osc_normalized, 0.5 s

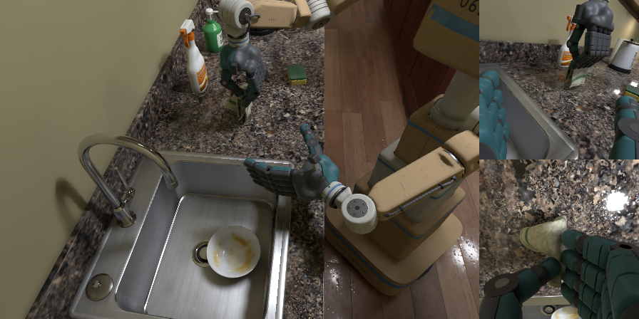R 525 -443 995, 0 0 -100, -67 74 0, 0, tips 0 -11 176, 43 14 182, 14 14 182, -14 14 182, -43 14 182. L 594 -168 989, 0 -99 -11, -97 -2 23, 156, tips 0 97 180, 43 -93 183, 14 -93 183, -14 -93 183, -43 -93 183. Camera 974 258 1650, -32 -56 -77, -81 58 -8

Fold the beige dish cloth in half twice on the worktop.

[-0.001, 0.000, -0.039, 0.000, 0.000, 0.000, 1.00, 0.000, 0.000, 0.000, 0.000, 0.000, 0.000, 0.000, 0.000, 0.000, 0.000, 0.000, 0.000, 0.000, 0.000, 0.000, 0.000, 0.000, 0.000, 0.000, 0.000, 0.000, -1.00, 0.000, 0.000, 0.000, 0.000, 0.000, 0.000, 0.000, 0.000, 0.000, 0.000, 0.000, 0.000, 0.000, 0.000, 0.000]
